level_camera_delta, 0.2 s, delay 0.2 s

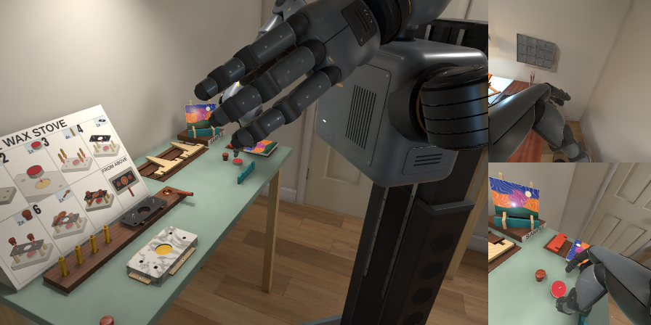R 3 503 1103, -26 96 10, 42 3 91, 33, tips 17 12 124, 26 79 125, 6 44 75, -13 40 66. L -5 78 314, -78 61 14, 22 5 97, 96, tips 17 13 122, 29 -106 123, 6 -107 125, -18 -107 121. Base. Camera 563, 1 45 89, 100 -3 0

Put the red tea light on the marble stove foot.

R499524503499501500504t500497500i500504500m500500501r500500500 L500500500t500500500i500500500m500500500r500500500 B500500500
